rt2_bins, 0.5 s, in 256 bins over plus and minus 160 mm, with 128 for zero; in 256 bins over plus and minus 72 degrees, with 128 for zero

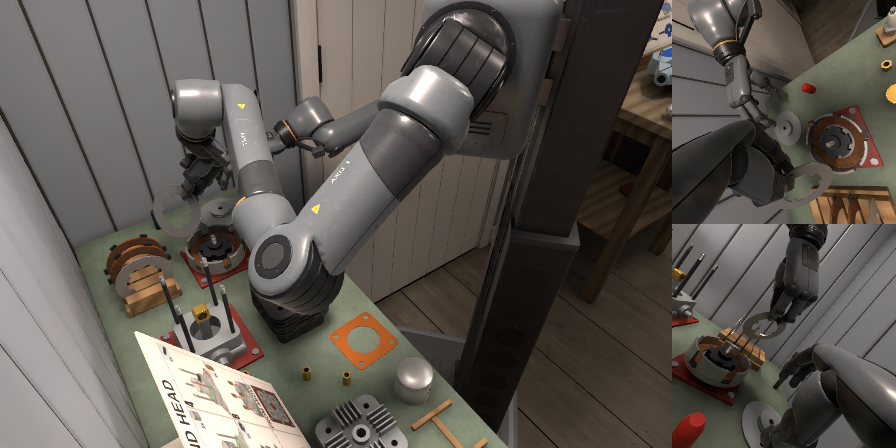R 505 -8 89, 39 31 -87, 68 54 50, 64, tips 17 6 124, 27 86 125, 6 87 125, -13 40 67. L 538 134 172, 50 33 -80, 8 90 42, 0, tips 17 -41 123, 24 -53 124, 6 -53 123, -13 -42 57. Base. Camera 69 783 743, 20 -72 -66, -97 -25 -2

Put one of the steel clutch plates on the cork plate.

0 128 128 128 128 128 128 86 128 128 128 128 128 128 128 128 128 128 128 128 115 130 118 146 123 100 255 128 128 128 128 128 128 128 128 128 128 128 128 128 128 128
